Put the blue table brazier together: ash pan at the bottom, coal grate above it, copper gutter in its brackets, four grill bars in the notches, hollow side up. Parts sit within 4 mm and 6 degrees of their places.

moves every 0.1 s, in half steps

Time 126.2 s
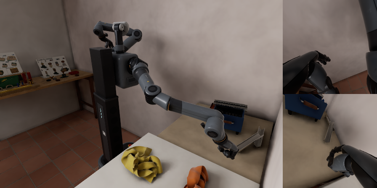C522 R603657414491600499599509515000t535577594i529610621m506540565r487537559e517586464 L426548656499600501451500413096t517513622i529394623m506393625r482393621e494515640

R522470519500534496500
R525476520500536496500
R531478525500536496500
R536474531500536496500
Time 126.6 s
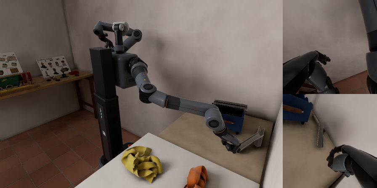C522 R607650417493600500599507489000t535577594i529610621m506540565r487537559e510584461 L426548656499600501451500413096t517513622i529394623m506393625r482393621e494515640

R548470542500536496500
R560470550500538494500
R566474556499538496500
R564480557499536496500
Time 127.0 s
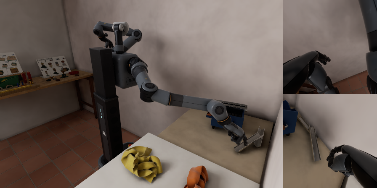C522 R620644428497600501591503460000t535577594i529610621m506540565r487537559e513583461 L426548656499600501451500413096t517513622i529394623m506393625r482393621e494515640

R560484550499536496500
R551486543499534496500 L500500500
R532490526499522498500
hold
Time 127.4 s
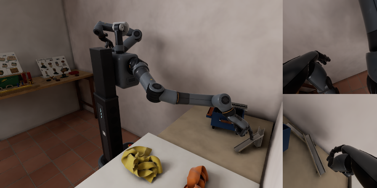C522 R631641437500600500580500440000t535577594i529610621m506540565r487537559e522585465 L426548656499600501451500413096t517513622i529394623m506393625r482393621e494515640

hold
hold
hold
hold
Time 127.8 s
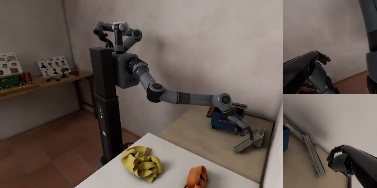C522 R631641437500600500580500440000t535577594i529610621m506540565r487537559e522585465 L426548656499600501451500413096t517513622i529394623m506393625r482393621e494515640

Rt500498503m500500501
Rt499485515i500499501m500499512r500500501
Rt493456529i500496502m500511540r500501503
Rt487435527i500496502m500542555r500501504
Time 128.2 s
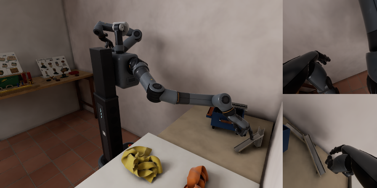C522 R631641437500600500580500440000t534561610i529609622m506539582r487538560e522585465 L426548656499600501451500413096t517513622i529394623m506393625r482393621e494515640

Rt487434514i499495502m500565543r500502506
Rt489456502i500496502m500554519
Rt493473496i500498501m500528502r500502503
Rt496485496i500501500m500510499
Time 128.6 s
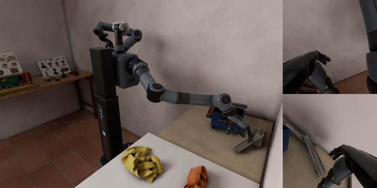C522 R631641437500600500580500440091t519495624i529604624m506603625r487540566e522585465 L426548656499600501451500413096t517513622i529394623m506393625r482393621e494515640

Ri500503499
hold
Rm500501500
hold
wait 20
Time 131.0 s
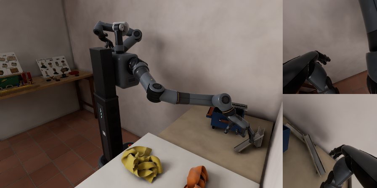C522 R631641437500600500580500440096t518487622i529606623m506607625r487540567e522585465 L426548656499600501451500413096t517513622i529394623m506393625r482393621e494515640

R520506503503514497500t499510502i499491502m500496500
R541512506506526493500t499516502i499486502m500490500
R550512507506530493500t500516501i499485501m500488500
R547512506506530493500t500512500i499489500m500488500
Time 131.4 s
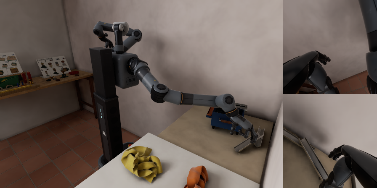C522 R638643438503600503570500428077t517501624i528593625m506598625r487540567e529587469 L426548656499600501451500413096t517513622i529394623m506393625r482393621e494515640

R547512506506532493500t500511500i499490500m500488500
R545512506506532493500t500513500i499489500m500488500
R543514507505530492500t500515500i499489500m500488500
R541516508503528492500i499489500m500488500
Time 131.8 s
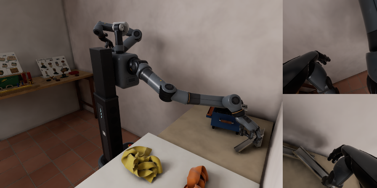C522 R647645439509599506554501416052t517514624i527581625m506584625r487540567e542590478 L426548656500600501451500413096t517513622i529394623m506393625r482393621e494515640

R526510505502518495500t500509500i499488500m500488500
Rt500509500i499487500m500488500
Rt500509500i499493500m500488500
Rt500503500i499493500m500495500
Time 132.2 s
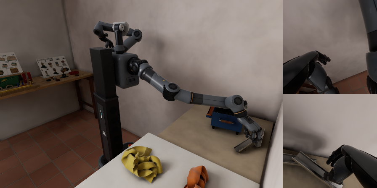C522 R652647440513599507544501410025t517526624i525566625m506569625r487540567e546591482 L426548656499600501451500413096t517513622i529394623m506393625r482393621e494515640

Rt500503500m500495500
Rt500503499i500496499m500498499
R504504499t500502500i500499500m500498500
R507508495t500505499i500498499m500497499
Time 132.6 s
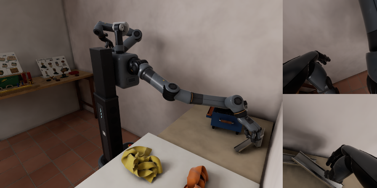C522 R652647439513599507545500410014t517531623i525561625m506563624r487540567e547591482 L426548656499600501451500413096t517513622i529394623m506393625r482393621e494515640

R507516495501500497500t501511497i500495498m500495498r500500497
R506524500t500501500i500501500m500499500r500499500
R504530500t500497501r500500501
R505530502
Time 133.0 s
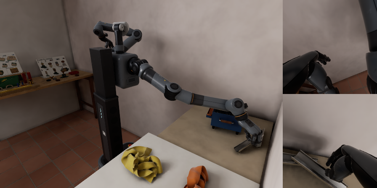C522 R653652439514599507545501410009t517535623i525560624m506561624r487540566e549592486 L426548656499600501451500413096t517513622i529394623m506393625r482393621e494515640

R503524503
R501514502
hold
hold
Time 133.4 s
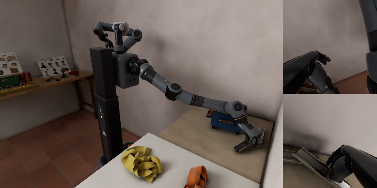C522 R653656439514599507545500411012t517533624i525561625m506561624r487540567e551593488 L426548656499600501451500413096t517513622i529394623m506393625r482393621e494515640

R500500500
hold
hold
R500502500t500505500i499495500m500496500
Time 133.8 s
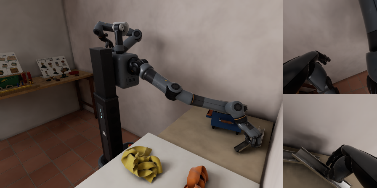C522 R654656439514599507545500410012t517533624i525561625m506561624r487540567e551593488 L426548656499600501451500413096t517513622i529394623m506393625r482393621e494515640

hold
R501500502501500502500t500505500i499494500m500495500
R501500502t499500500i499494500m500495500
Rt500499500i500495500m500495500
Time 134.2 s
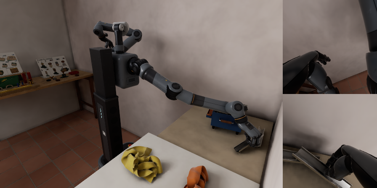C522 R654656439513599508545501410002t517536624i524555626m506555625r487540567e552593489 L426548656499600501451500413096t517513622i529394623m506393625r482393621e494515640

Rt500501500i500498499m500498500
Rt502515495i499493497m500496497r500500498
Rt503528488i499488494m500491494r500500497
Rt505535482i499483492m500487492r500500497
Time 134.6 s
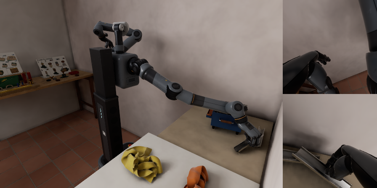C522 R654656439513599508545501410000t517539623i524553625m506554624r487540565e552593489 L426548656499600501451500413096t517513622i529394623m506393625r482393621e494515640

R499498498t505532483r500500497
R499490498t505531484i499482492m500486492r500500497
R500478500498500501500r500500497
R501458502495500504500r500500497
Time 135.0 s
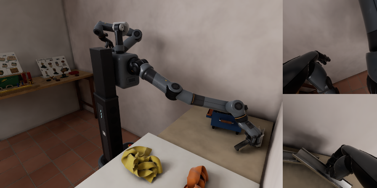C522 R653654439512599507544501410000t516540623i524553625m506553623r487541561e551593488 L426548656499600501451500413096t517513622i529394623m506393625r482393621e494515640

R503444501493500509500
R503438501491500516500r500501497
R503446503490500519500
R503464503492500514500
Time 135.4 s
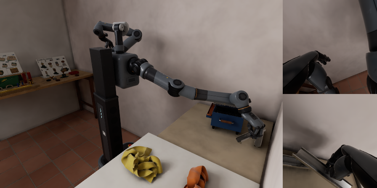C522 R654643439503600501544500410000t516540623i524553625m506553623r487541558e555587489 L426548656499600501451500413096t517513622i529394623m506393625r482393621e494515640

Rr500501499
hold
hold
R473510497502486499500
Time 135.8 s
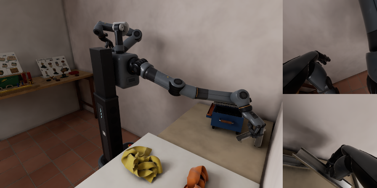C522 R654642439500600500545500411000t516540623i524553625m506553623r487542557e556586490 L426548656499600501451500413096t517513622i529394623m506393625r482393621e494515640

R448516492502474499500
R428512478502468499500e395518416
R421502472503464497500
R421500472504462499500
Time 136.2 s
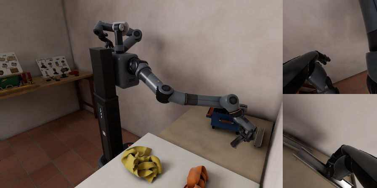C522 R638645435501600501566500425000t516540623i524553625m506553623r487542557e535590474 L426548656499600501451500413096t517513622i529394623m506393625r482393621e494515640

R429498482502462499500
R440500495502462499500
R447506507502464499500
R450514521504464499500
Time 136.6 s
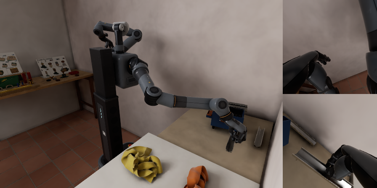C522 R626646435501600502584500445000t516540623i524553625m506553623r487542557e518590465 L426548656499600501451500413096t517513622i529394623m506393625r482393621e494515640

R452520531504462500500
R453528533503464501500
R453536529502466499500
R464540518502474499500
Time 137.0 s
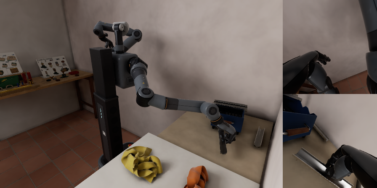C522 R616653442500600504595501469000t516540623i524553625m506553623r487542557e506590463 L426548656499600501451500413096t517513622i529394623m506393625r482393621e494515640

R483536506
R496530501
R500522500
R500512500
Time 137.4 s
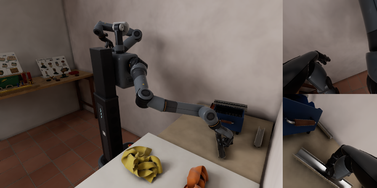C522 R615659442500600504596501471000t516540623i524553625m506553623r487542557e505592464 L426548656499600501451500413096t517513622i529394623m506393625r482393621e494515640

R500508500
hold
hold
hold
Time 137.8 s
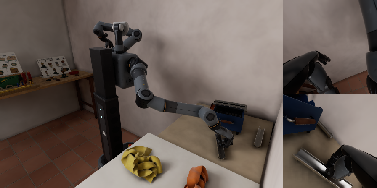C522 R615660442500600504596501471000t516540623i524553625m506553623r487542557e506593464 L426548656499600501451500413096t517513622i529394623m506393625r482393621e494515640

R500502500t504522490i499487494m500491495
Rt501507498i500496499m500497499
Rt500499500i500501500m500501500
Rt500499500i500501500m500501500
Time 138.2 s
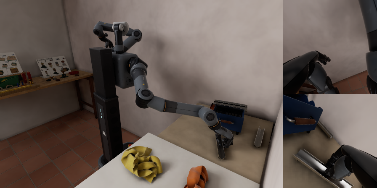C522 R615659442500600504596501471000t516538623i524555625m506555624r487542557e506593464 L426548656499600501451500413096t517513622i529394623m506393625r482393621e494515640

Rt500499500i500502500m500502500
Rt500498500i500502500m500502500
Rt500495500i501508500m500505500r500499502
Rt500494500i501505499r500499505
Rt500494500r500498506
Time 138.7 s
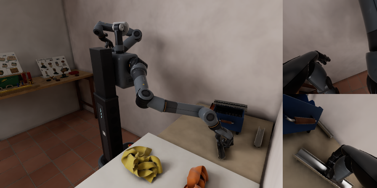C522 R615660442500600504596501471010t516533623i525561625m506559624r487541559e506593464 L426548656499600501451500413096t517513622i529394623m506393625r482393621e494515640

Rt500499501m500502501r500499506
Rr500499504
R500498500r500500503
R500498500t501500500
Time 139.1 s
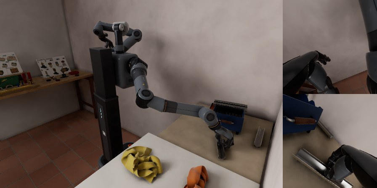C522 R615660442500600504596501471012t516533624i525561624m506561625r487540566e506593464 L426548656499600501451500413096t517513622i529394623m506393625r482393621e494515640

R500496500
R500494500
R500490500
R500486500
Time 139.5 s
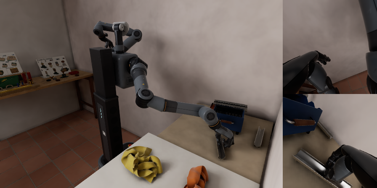C522 R616658442500600504596501471012t517533624i525561624m506561625r487540566e506592464 L426548656499600501451500413096t517513622i529394623m506393625r482393621e494515640

R500478500
R494474502499500498500
R478474510492500486500
R462480519487502473500
